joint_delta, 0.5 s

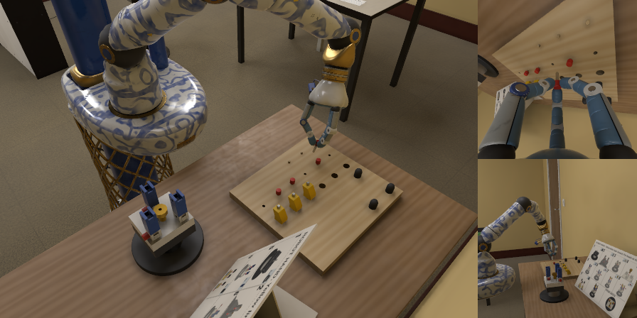R joints -17 49 40 87 -58 76 42, 501 252 103, 22 -42 -88, 84 55 -5, 8, tips 0 -13 146, 11 6 146, -9 5 146. Torso joints 571. Base. Camera 873 -322 704, -54 45 -71, 66 75 -2

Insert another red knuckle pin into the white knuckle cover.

R552495501555470612104492t500510495i486490491m510494495 B500500500
